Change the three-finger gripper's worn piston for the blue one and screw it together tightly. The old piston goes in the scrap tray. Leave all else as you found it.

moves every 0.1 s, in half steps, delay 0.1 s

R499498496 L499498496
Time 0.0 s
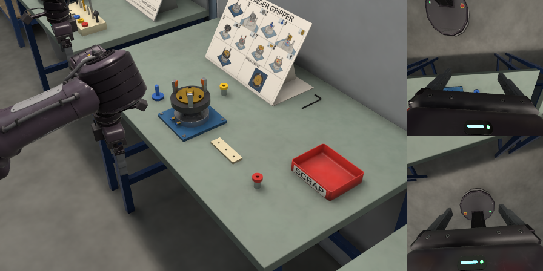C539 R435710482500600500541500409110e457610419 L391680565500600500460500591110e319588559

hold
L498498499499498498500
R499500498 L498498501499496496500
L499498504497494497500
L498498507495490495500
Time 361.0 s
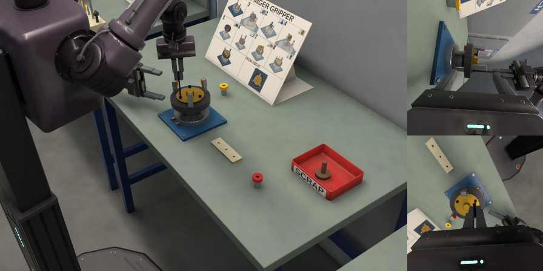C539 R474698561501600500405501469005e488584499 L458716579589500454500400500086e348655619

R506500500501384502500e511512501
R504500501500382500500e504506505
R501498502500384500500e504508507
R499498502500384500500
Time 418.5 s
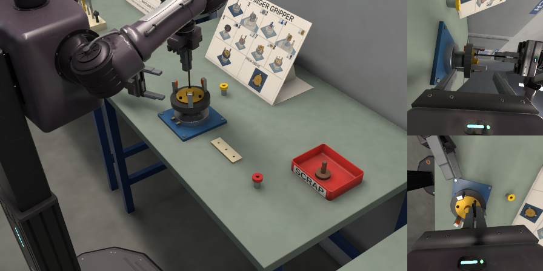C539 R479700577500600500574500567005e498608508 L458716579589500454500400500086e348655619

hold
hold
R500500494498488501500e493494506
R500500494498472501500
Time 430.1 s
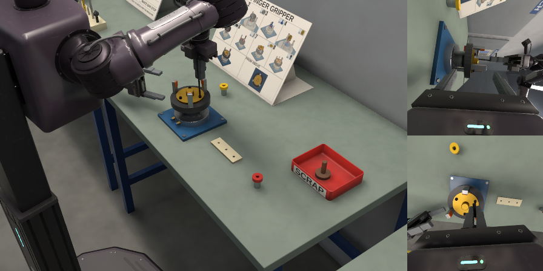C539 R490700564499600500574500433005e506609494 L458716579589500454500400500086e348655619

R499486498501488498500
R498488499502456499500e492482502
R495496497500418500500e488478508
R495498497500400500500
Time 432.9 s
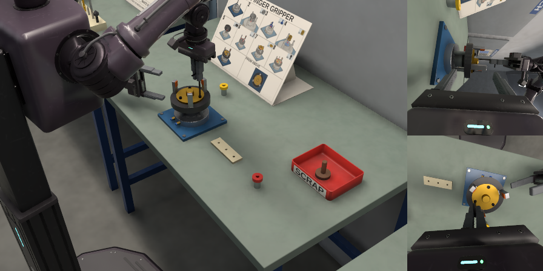C539 R488700562499600500424500566005e498594495 L458716579589500454500400500086e348655619

R498498501502578499500
R500498500500558500500
R500498500500522500500
hold
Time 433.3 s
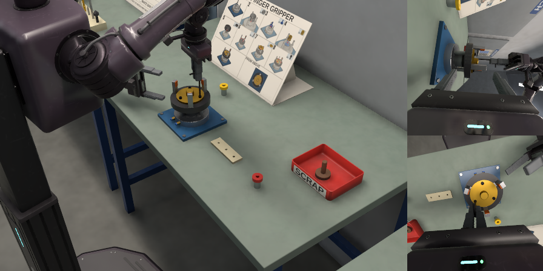C539 R488700562500600500454500589005e500597495 L458716579589500454500400500086e348655619

hold
R500498500500542500500
R500498500500578500500
R500498500500558500500
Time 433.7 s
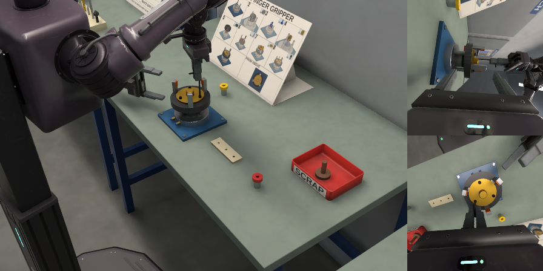C539 R487700563500600500481500598005e501599495 L458716579589500454500400500086e348655619

R501498498500522500500
R501498498
hold
R501498498500510500500
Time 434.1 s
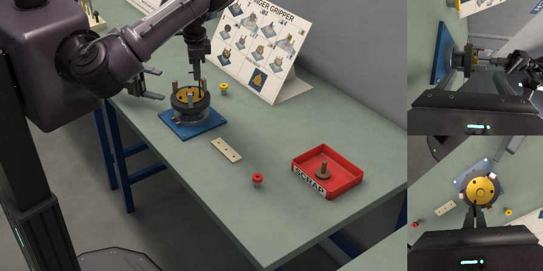C539 R487700563500600500490500600005e502600495 L458716579589500454500400500086e348655619

R502498499500544500500
R502498499500574500500e507516502
R502498499500558500500
hold
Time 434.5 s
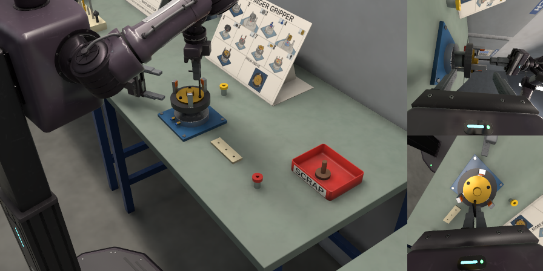C539 R488700564500600500527500596005e503602495 L458716579589500454500400500086e348655619

hold
R501498496
R501498496502510499500
R501498498502546499500
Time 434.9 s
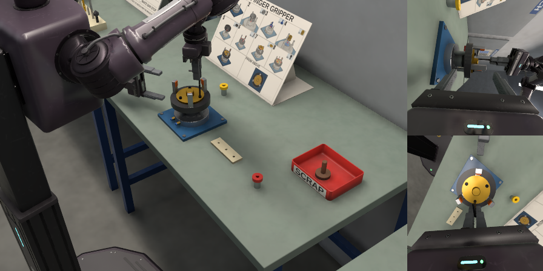C539 R488700563500600500530500595005e503602495 L458716579589500454500400500086e348655619

R502498499500576500500
R501498498501558502500
hold
hold
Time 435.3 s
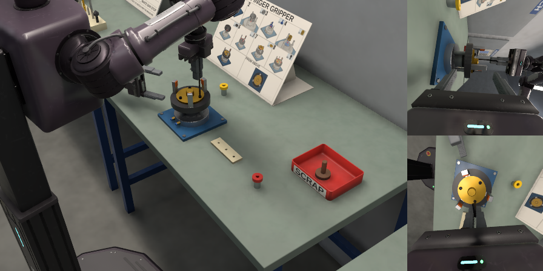C539 R488700564500600500562500579005e504605495 L458716579589500454500400500086e348655619

R501498496500504500500
hold
R501498496500510500500
R501498498500546500500e500506506
R503498497501578502500
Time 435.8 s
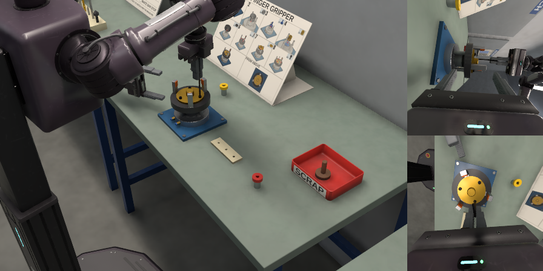C539 R488700564500600500572499570005e504606495 L458716579589500454500400500086e348655619

R501498498501558502500
R501498496500524500500
hold
hold
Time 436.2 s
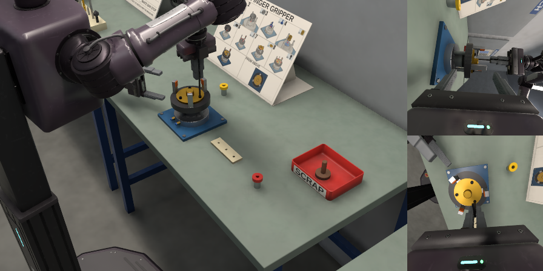C539 R488700564501600501587499550005e505607495 L458716579589500454500400500086e348655619

R499498496499488502500
R499498496499472502500
R499498496500478500500
hold
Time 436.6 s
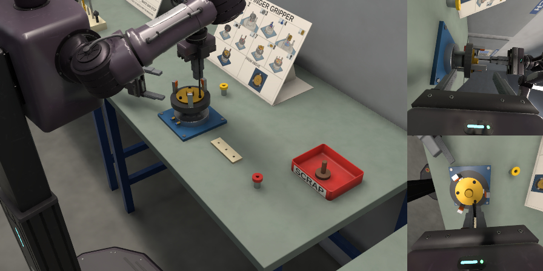C539 R488700564499600500579500561005e505607495 L458716579589500454500400500086e348655619

R499490496
R499480496e492484502
R501474496e488472501
R499468496e485466498
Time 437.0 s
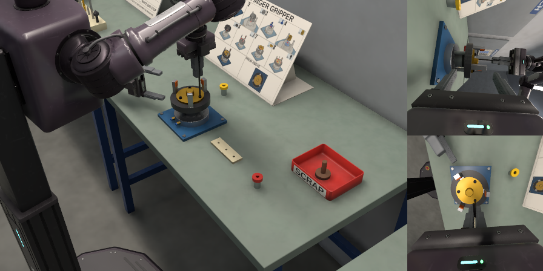C539 R488696564500600500579500561005e504603494 L458716579589500454500400500086e348655619

R501446496503506503500e490466486
R504432493506516507500 L501492498497500505460
R511446487514544519500 L514462492478502533460
R517474479520572534500 L527430484460502565460
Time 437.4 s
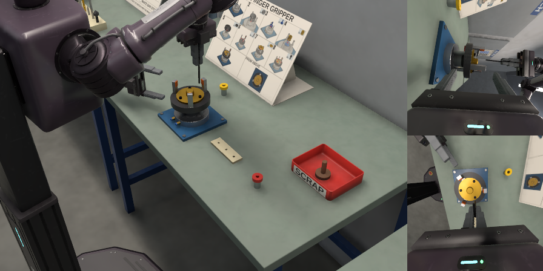C539 R489685563494600506588502547005e505599486 L459712579588506453510401508086e346651619

R524488474521586546500 L531414479454500580500
R526492474519590553500e534566384 L529416477453494582460
R522490475513590561500 L535422477456488579460
R521488477507586567500 L541428476461486576470e562442520
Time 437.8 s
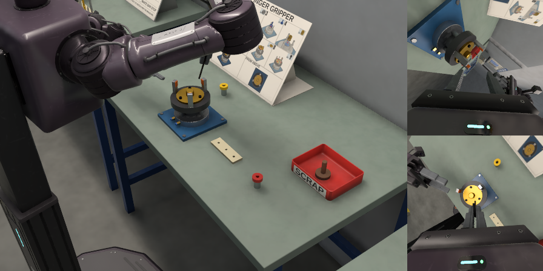C539 R494682558469589532592537486005e513614460 L466694575577539449561432540046e343636621

R523488477500580573500 L552434473466482572500e595438519
R523488479498570571500 L563440472470478571500
R515494485498542544500 L564444469472476568500
R504496493498514515500 L560444468476474563500
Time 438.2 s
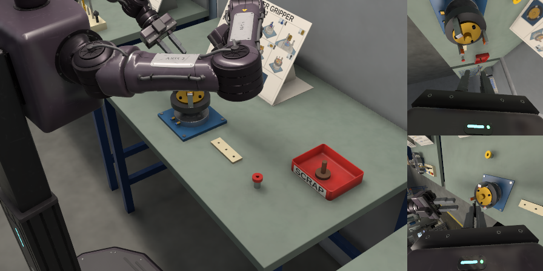C539 R499680554452571552549571449005e511625443 L480681569557563447576482562024e366623623

L534466480486484539500
L507488494496494514500
L492498502
hold
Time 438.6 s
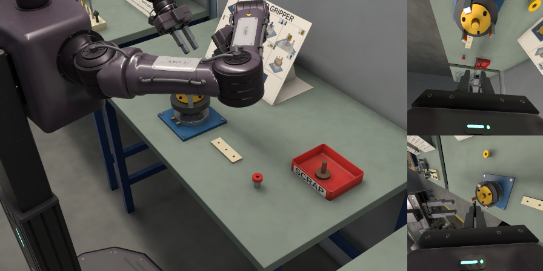C539 R499680554452571552548571448005e511625443 L484677566549569448573500568024e376619622

hold
hold
hold
R498500501 L499502498
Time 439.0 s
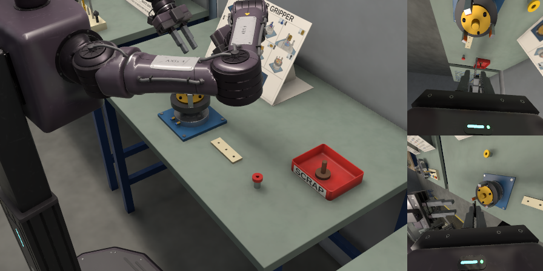C539 R499680554452571552548571448005e511625443 L484677566550569448573499568024e376619622

hold
hold
L496498501
hold
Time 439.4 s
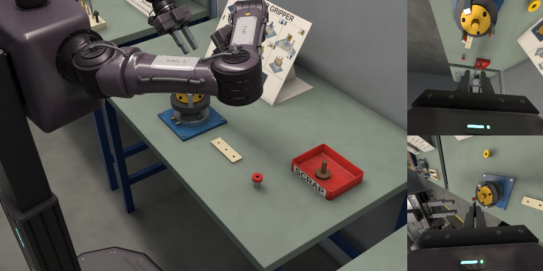C539 R499680554452571552548571448005e511625444 L484677566550569448573499568024e376619622

L505508495500500500494
L516528483
L526542476
L530544475e545516491
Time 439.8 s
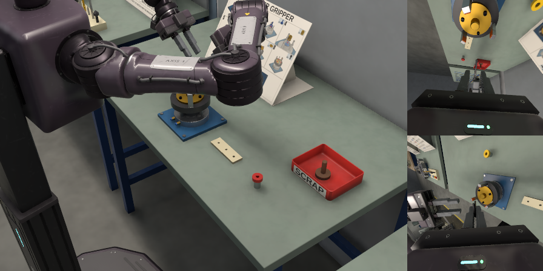C539 R499680554452571552548571448005e511625444 L488682563549569447573499568024e381621621

L524538476e539510491
L517526480e529514494
L507512488e519508495
L498504494e510504497
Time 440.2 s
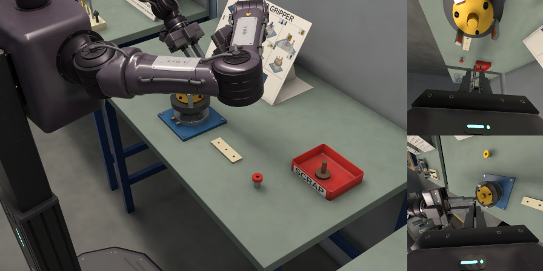C539 R499680554452571552548571448005e511625443 L493689559549569447573500568018e387623620

hold
hold
L498500501500500500482
hold
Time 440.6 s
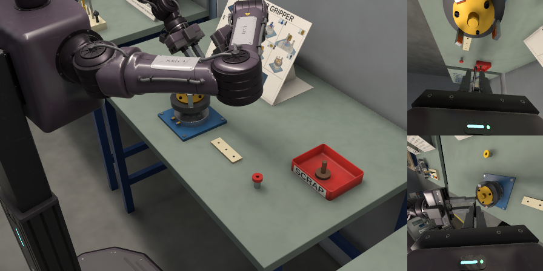C539 R499680554452571552548571448005e511625443 L493689559549569447573499568006e387624620

hold
L496498501
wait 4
L496498501
L495496504
